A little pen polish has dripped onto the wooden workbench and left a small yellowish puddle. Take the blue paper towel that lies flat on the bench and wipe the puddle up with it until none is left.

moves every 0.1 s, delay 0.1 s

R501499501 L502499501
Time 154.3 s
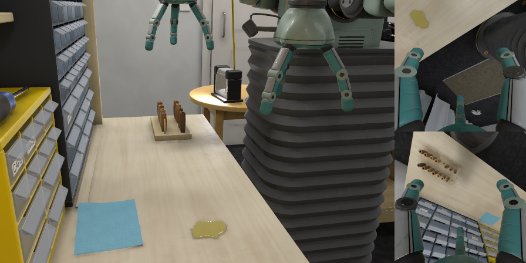C520 R484523473500600500519500402142t500418647i571541647m429541647e483478542 L539539402500600500481500598142t500582647i571459647m429459647e600490368

L501499500500499500500
L499499499501497501500
L496501496501492501500
L491503492503485502500
L486505488504477503500
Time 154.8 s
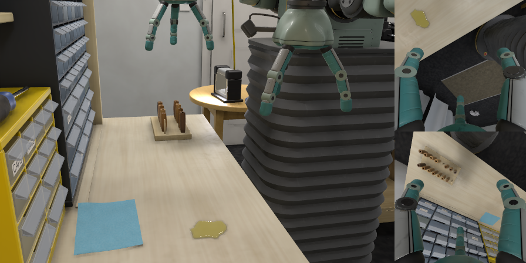C520 R484523473500600500519500402142t500418647i571541647m429541647e483478542 L538539401499600501475498597142t500582647i571459647m429459647e600491368

L481508484506470503500e498523499
L477512481508463503500
L472516478509458502500
R501498502 L467520476511453501500
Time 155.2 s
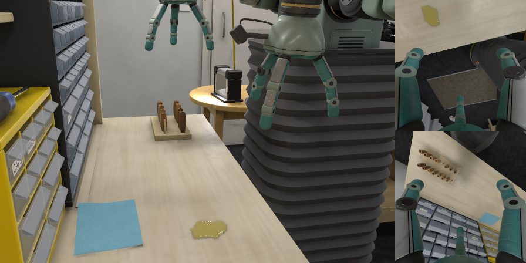C520 R484523473500600500519500402142t500418647i571541647m429541647e483478542 L531543396495600508444490582142t500582647i571459647m429459647e599498368

L463524475511449499500
L458528477512446497500e472542505
L454531479512445495500e465541506
L450533483512445493500e458537508
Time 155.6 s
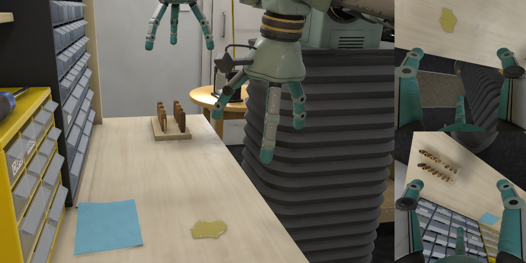C520 R484522473500600500519500402142t500418647i571541647m429541647e483478542 L519551388490598517410484540142t500582647i571459647m429459647e592510369

L447535487510445491500e450534510
L444533491509446489500e444528513
L442530495506447487500e439521515
L441526498504449487500e436513517
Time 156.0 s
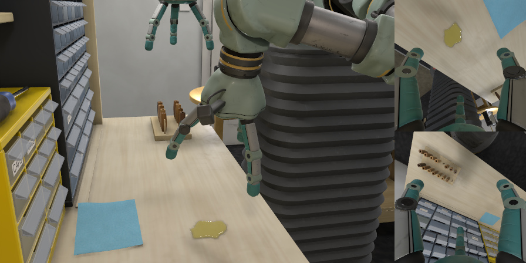C520 R484522473500600500519500402142t500418647i571541647m429541647e483478542 L502561384490597522402494483142t500582647i571459647m429459647e577519372

L442520501500451486500e434506519
L444514501497454487500e435499520
L447507502495457488500e437493521
L451501500493460490500e441487521
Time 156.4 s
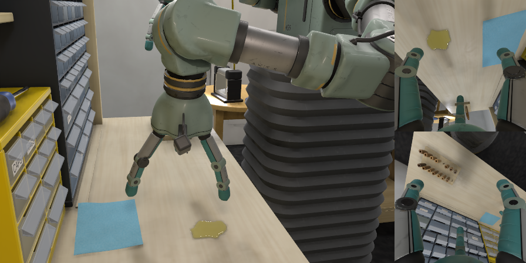C520 R484523473500600500519500402142t500418647i571541647m429541647e483478542 L485567384495598518422507438142t500582647i571459647m429459647e558520378

L456495499491463492500e446483521
L462490498490467493500e452481520
L468487497490471495500e459481519
L474486497491476496500e465482517
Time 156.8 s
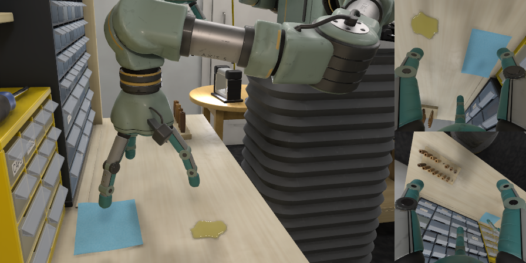C520 R484523473500600500519500402142t500418647i571541647m429541647e483478542 L473566383499600508449506414142t500582647i571459647m429459647e544515383

L479486497492481498500e472485515
L486488498494486499500e479488512
L492491499496491500500
hold
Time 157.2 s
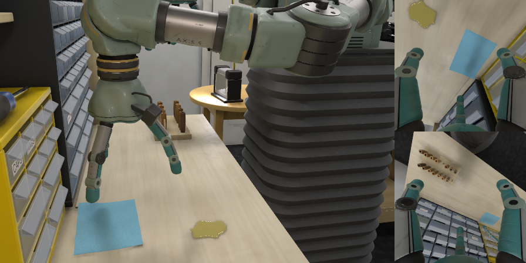C520 R484522473500600500519500402142t500418647i571541647m429541647e483478542 L467563381500600501465501406142t500582647i571459647m429459647e538511386

L499497501
hold
L501499501499500500500
hold
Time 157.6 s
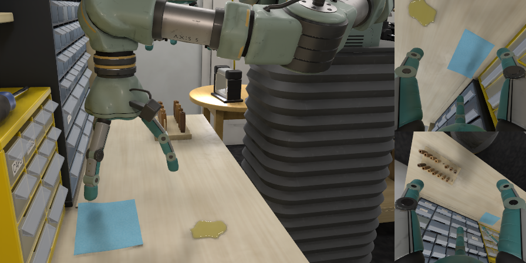C520 R484523473500600500519500402142t500418647i571541647m429541647e483478542 L466563381500600500467500406142t500582647i571459647m429459647e537510387

L501498502
L500500501t500493500i494503500m506503500
L498505500t500488500i489506500m511506500
L496511498t500489500i490506500m510506500e491499506
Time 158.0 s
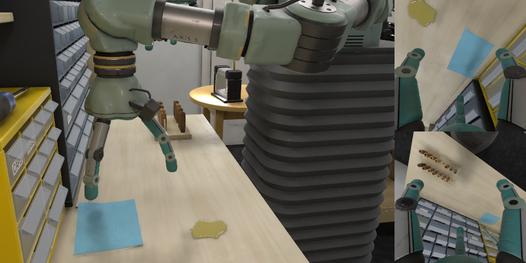C520 R484523473500600500519500402142t500418647i571541647m429541647e483478542 L466563381500600500467500406134t500575647i565462647m435462647e537511387

L494517497t500491500i491506500m509506500e489499508
L493521497t500494500i491506500m509506500e488500509
L493523497t500495500i490506500m510506500
L493524498t500495500i490505500m510505500
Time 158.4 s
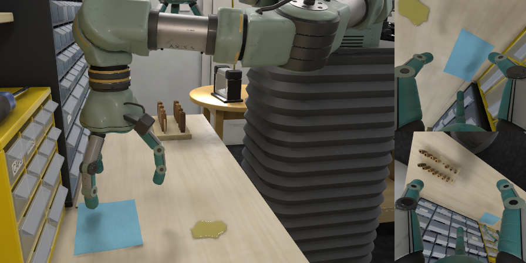C520 R484523473500600500519500402142t500418647i571541647m429541647e483478542 L464569380500600500467500406108t500565647i553470647m447470647e534511389

L493524497t500493500i490505500m510505500
L494525498t500492500i490505500m510505500
L495525499t500492500i490506500m510506500
L497524500t500492500i490506500m510506500
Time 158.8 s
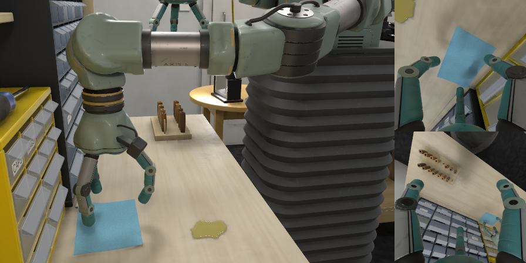C520 R484523473500600500519500402142t500418647i571541647m429541647e483478542 L462577379500600500467500406085t500556647i541476647m459476647e531514392

L499521501t500491500i491506500m509506500
L501517501t500491500i495503500m505503500
L502511501t500489500i497502500m503502500
Lt500498499i497502499m503502499
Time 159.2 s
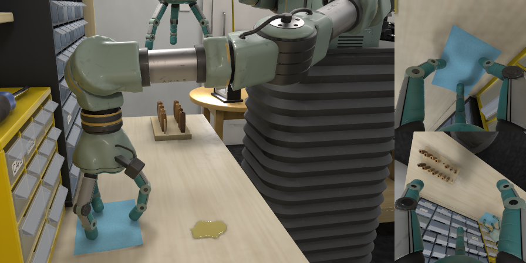C520 R484523473500600500519500402142t500418647i571541647m429541647e483478542 L461583378500600500467500406065t500544647i534481647m467481647e530517394

Lt500489498i482510495m517510495
Lt500478494i469518487m531518487
Lt500473491i467519483m533519483
Lt500482495i481511491m519511491
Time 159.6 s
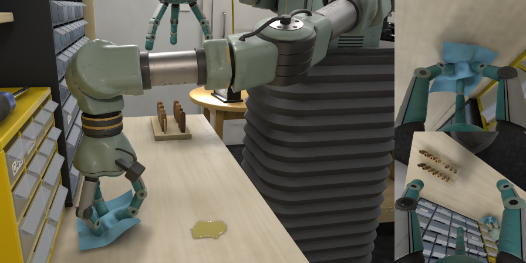C520 R484523473500600500519500402142t500418647i571541647m429541647e483478542 L461584378500600500467500406010t500523641i508496637m492496637e530517394

Lt500496501i496501502m504501502
Lt500505504i500496505m500496505
L502496502t500505504i500496505m500496505
L503495503t500501502i499499503m501499503
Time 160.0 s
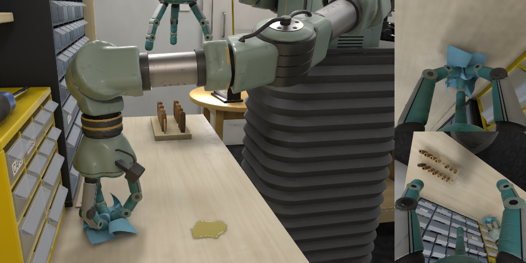C520 R484523473500600500519500402142t500418647i571541647m429541647e483478542 L461584378500600500467500406010t500521643i508496642m492496642e530517394

R501499501 Lt500493499i492504497m508504497
Lt500483493i480512486m520512486
Lt500478489i474514480m526514480
Lt500489495i480508488m520508488
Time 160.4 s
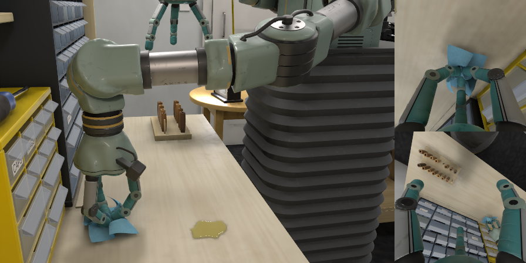C520 R484523473500600500519500402142t500418647i571541647m429541647e483478542 L461583379500600500467500406003t500514642i507499642m493499642e531517394

Lt500496499i487505494m513505494
Lt500499501i492502497m508502497
Lt500501501i494501498m506501498
Lt500492496i483507490m517507490
